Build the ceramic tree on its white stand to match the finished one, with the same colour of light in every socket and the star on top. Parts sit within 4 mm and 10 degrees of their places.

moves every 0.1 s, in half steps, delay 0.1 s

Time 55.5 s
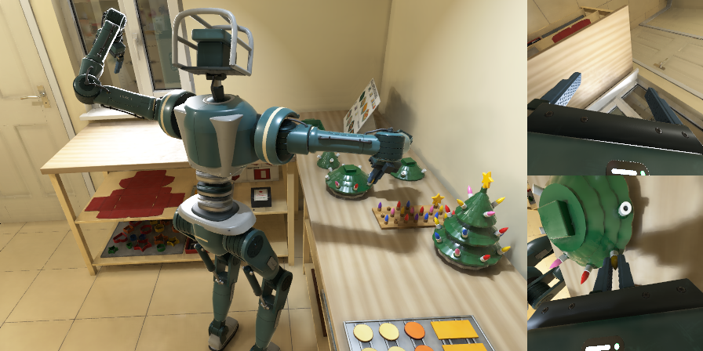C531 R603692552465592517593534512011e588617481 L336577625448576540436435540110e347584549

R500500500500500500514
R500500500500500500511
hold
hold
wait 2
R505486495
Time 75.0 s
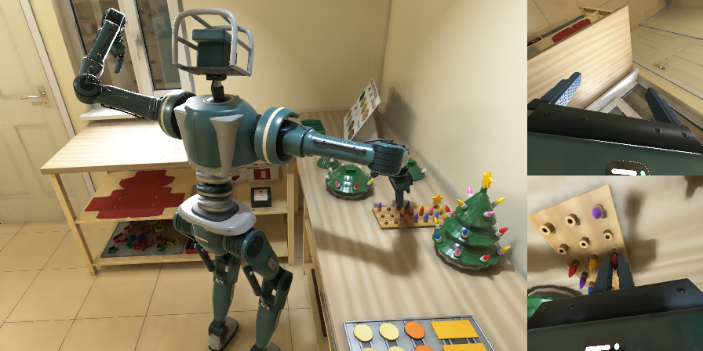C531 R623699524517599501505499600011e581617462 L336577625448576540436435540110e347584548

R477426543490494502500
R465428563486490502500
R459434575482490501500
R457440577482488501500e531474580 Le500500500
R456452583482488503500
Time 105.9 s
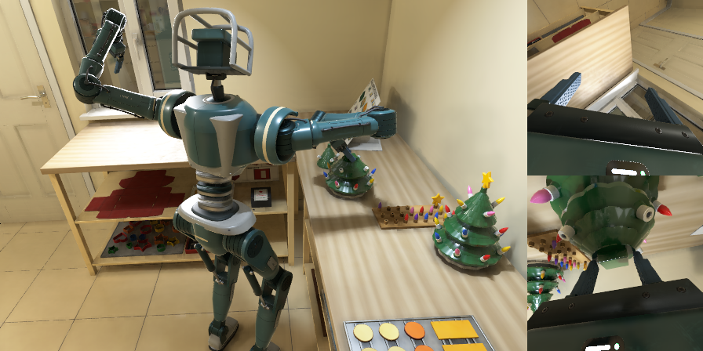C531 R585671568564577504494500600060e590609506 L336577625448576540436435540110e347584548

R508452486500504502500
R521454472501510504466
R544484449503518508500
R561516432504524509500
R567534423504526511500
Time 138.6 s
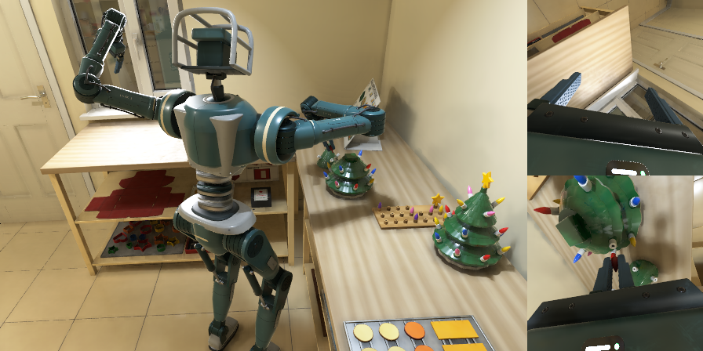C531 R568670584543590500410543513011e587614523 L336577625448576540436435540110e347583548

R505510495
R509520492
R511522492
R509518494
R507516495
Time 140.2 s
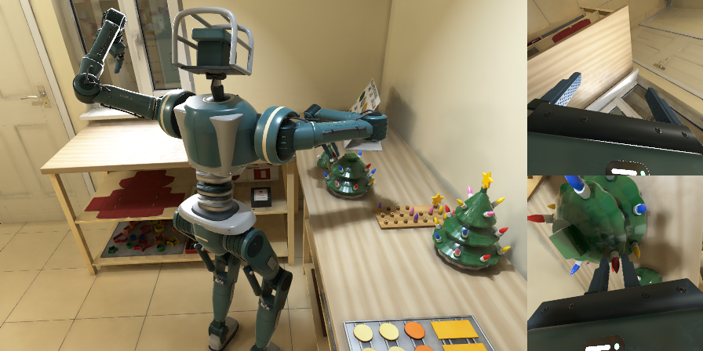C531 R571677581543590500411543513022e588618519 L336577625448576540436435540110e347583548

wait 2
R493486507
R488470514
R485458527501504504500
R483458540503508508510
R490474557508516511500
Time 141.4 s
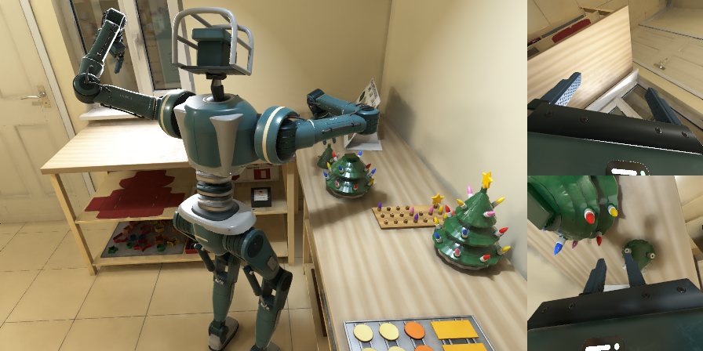C531 R569670602528596503410526535032e584617532 L336577625448576540436435540110e347583548

R511514571515524518500
R508516570515524518500
R509520561513522518500
R510522553513518514500
R506524533508512509500
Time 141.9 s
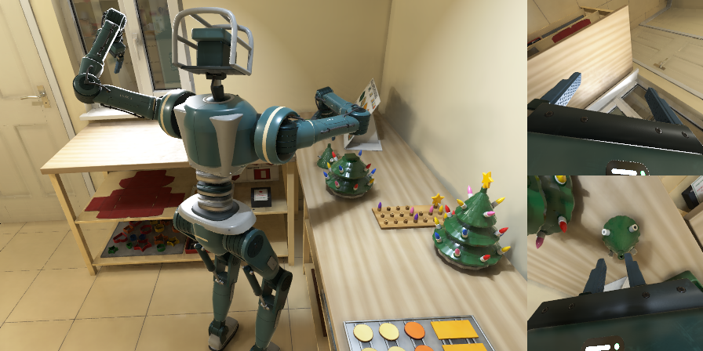C531 R571674618514598510417507555032e579621541 L336577625448576540436435540110e347583548

R502522514
R501514504
hold
hold
hold
R504514499502500500500
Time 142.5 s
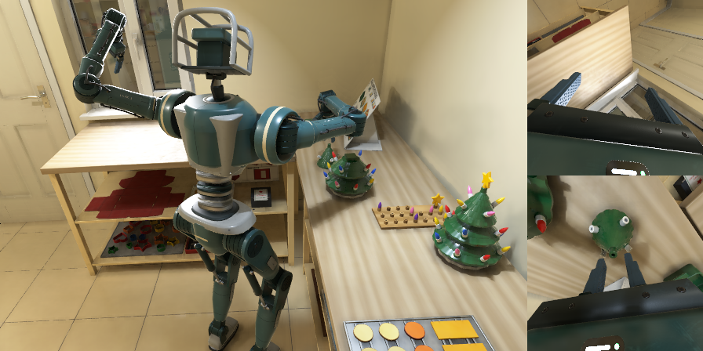C531 R572679625509599513421499561032e577623543 L336577625448576540436435540110e347583548

R506526499
R506530497500498500500
R502524498
R500518500
R500510502
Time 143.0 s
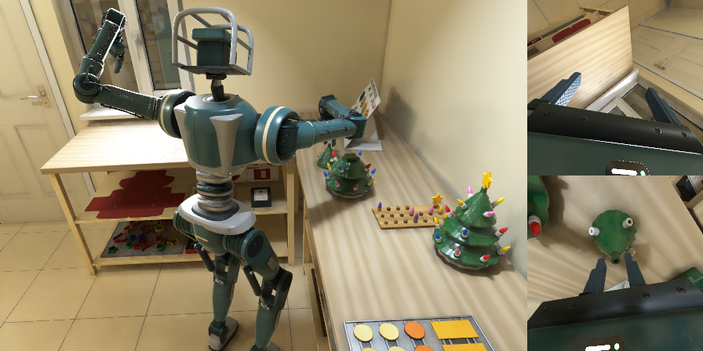C531 R573684624509599514420499560032e577626542 L336577625448576540436435540110e347583548

hold
hold
R500500498500500500468
hold
R500500500
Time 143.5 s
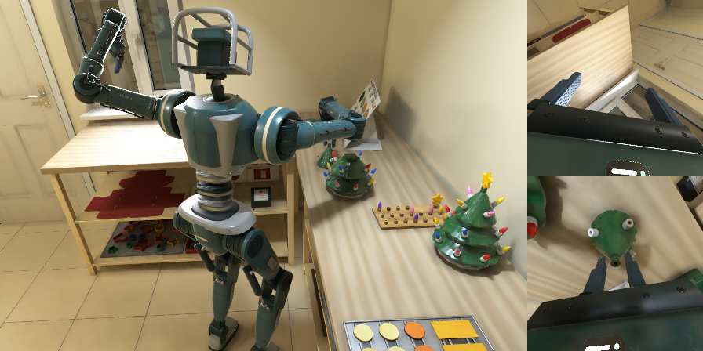C531 R573685624509599514420499560028e577626542 L336577625448576540436435540110e347583548

hold
hold
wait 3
R500484500
R500468502
R500454502
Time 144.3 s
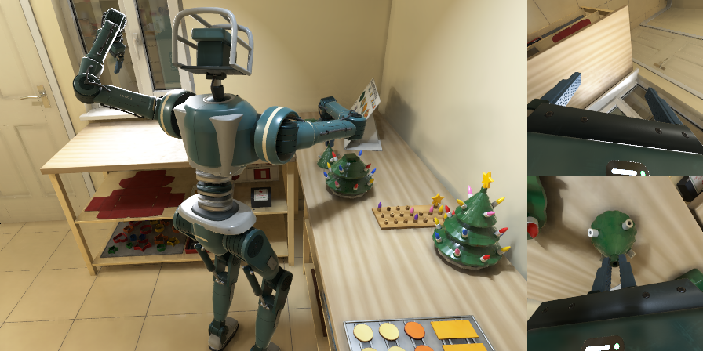C531 R573685624509599514420499560015e577626542 L336577625448576540436435540110e347583548

R498454500
R500470498
hold
hold
hold
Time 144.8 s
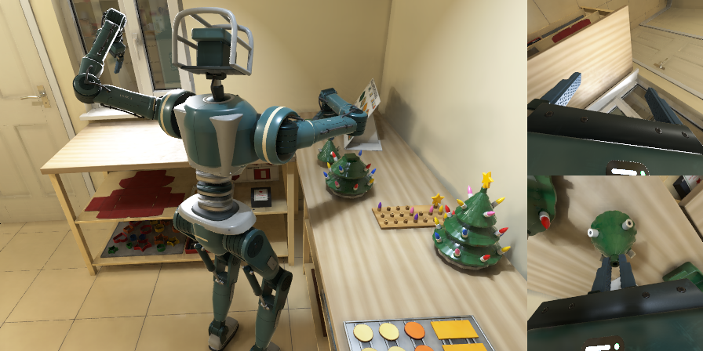C531 R573676624509599514420499560015e577622542 L336577625448576540436435540110e347583548

R499466496
R500432490
R504412475502502500500
R508412456
R515420436500504500500
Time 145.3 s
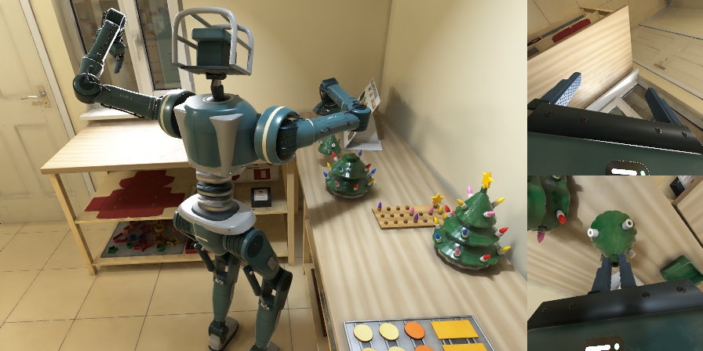C531 R573665622510599514420499561015e579617540 L336577625448576540436435540110e347583548

R518432421
R521440415498504500500
R521442413498504500500
R520450407500504500500
R520462399500504500500
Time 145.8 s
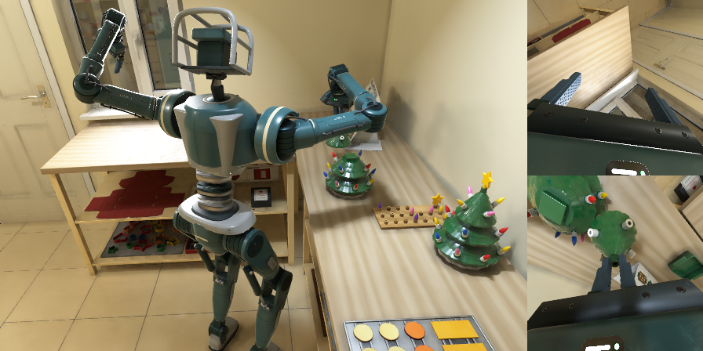C531 R578645599510599514423499563015e587610523 L336577625448576540436435540110e347583548

R522476394500504500500
R524484396498504500500
R522486409498504500500
R519488423
R512502453
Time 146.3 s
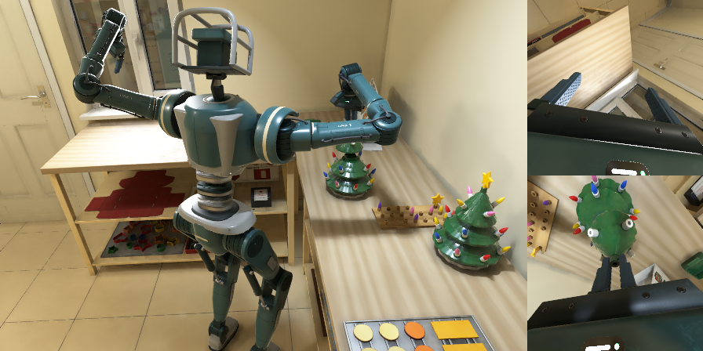C531 R584639573511599513425499566015e590610498 L336577625448576540436435540110e347583548

R506514479500502500500
hold
R500504500
hold
hold
R498510500
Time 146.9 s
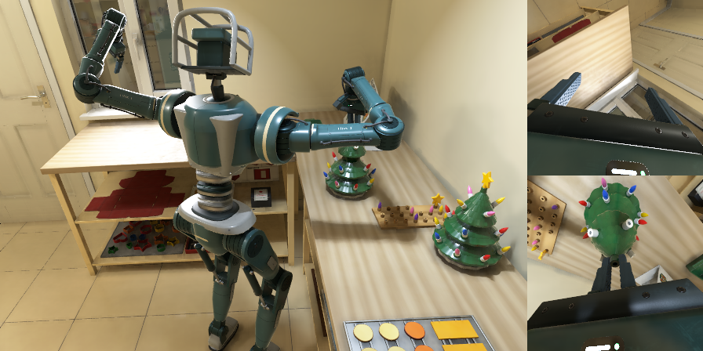C531 R585641568511599513425499567015e590611491 L336577625448576540436435540110e347583548

R496520501500498500500
R498520500
R500516500
R500516498
R500514498
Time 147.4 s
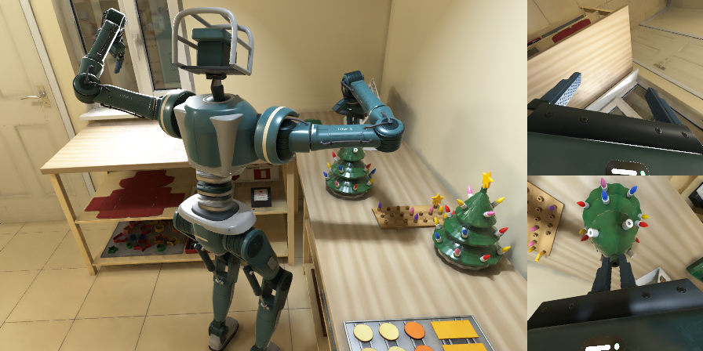C531 R585645569511599513425499566015e590612490 L336577625448576540436435540110e347583548

R500512500
R500510502
R500506500
R498504500
hold
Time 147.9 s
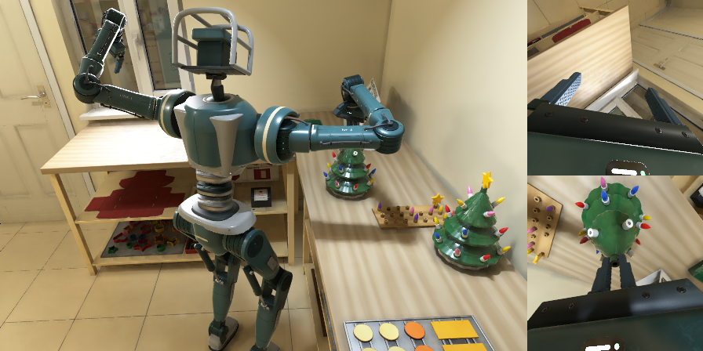C531 R585648568511599513425499566015e590613490 L336577625448576540436435540110e347583548

hold
R500504500500500502515
R500504500500500502513
R500502500
hold
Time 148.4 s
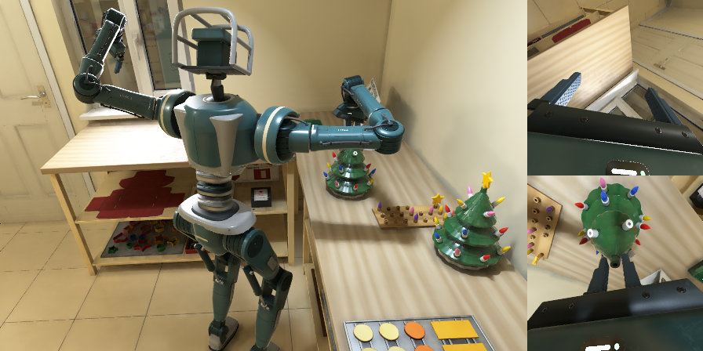C531 R585649568510599513425499566028e590613489 L336577625448576540436435540110e347583548

hold
hold
R500484500
R502468498
R510462486500506500500
R522468474500514500503
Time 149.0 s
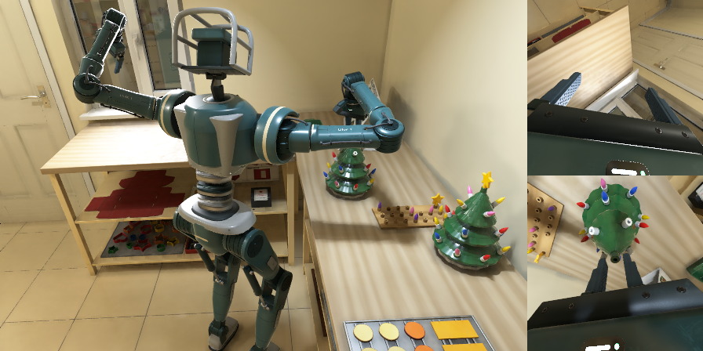C531 R585645568510599513425499566028e590612490 L336577625448576540436435540110e347583548

R537502459500522500500
R549540446498528500495
R554562437498532500500
R553564434500534500500
R553562434500534498500
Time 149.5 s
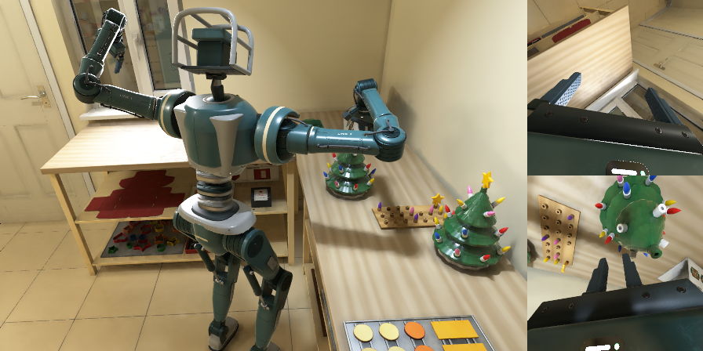C531 R597651555513599510443499582026e588613478 L336577625448576540436435540110e347583548

R553562436500532498500
R554560437500532500500
R554560437500532500500
R554560437500532500500
R554562439500534500500
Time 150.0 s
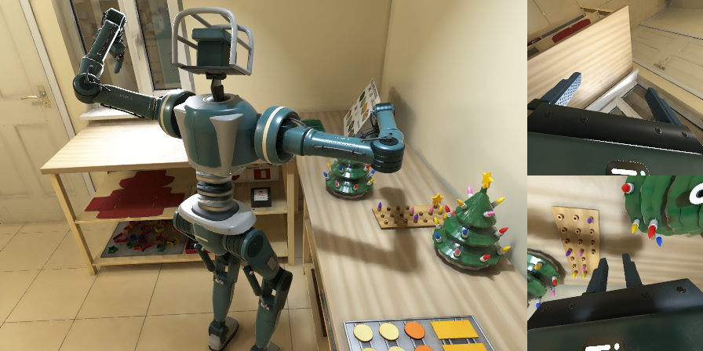C531 R611668538515599506471499596026e582614464 L336577625448576540436435540110e347583548

R554562439500534500500
R554560437500532498500
R555560435500532498500
R553560436500532500500
R545556447500526500500
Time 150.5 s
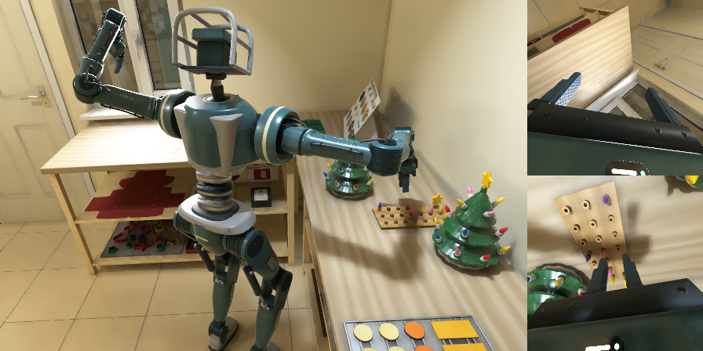C531 R626684521516599500501499600026e579614458 L336577625448576540435435540110e347583548

R535552459500520498500
R520540478500512498500
R507526493
R500512500
R500504500500500500500
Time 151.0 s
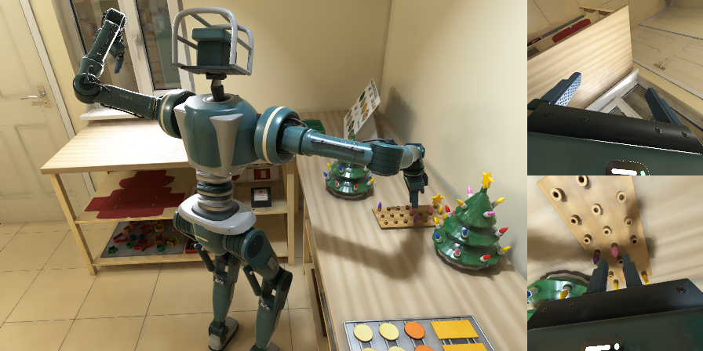C531 R632695513517599498514499599026e579615459 L336577625448576540436435540110e347583548

hold
hold
R500514502
R500530502
R500532502500502500500
R502526502
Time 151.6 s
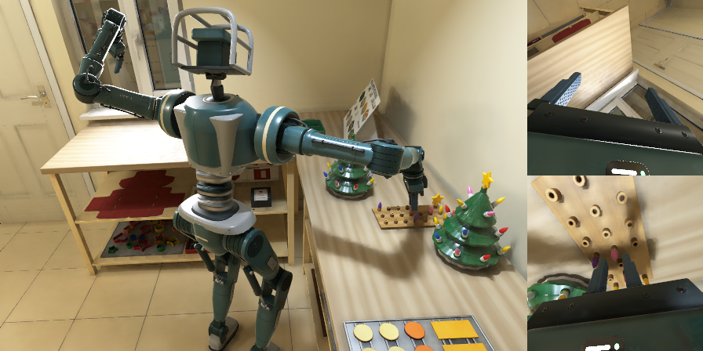C531 R632699514517599498514499599026e580616461 L336577625448576540436435540110e347583548

R500518500
R500512500
hold
hold
R500500500500500500483
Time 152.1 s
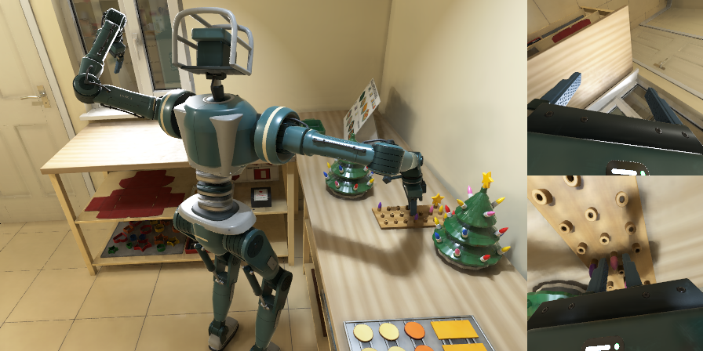C531 R632703514517599498515499599026e581617462 L336577625448576540436435540110e347583548

hold
hold
hold
hold
hold
R500482500500500500497
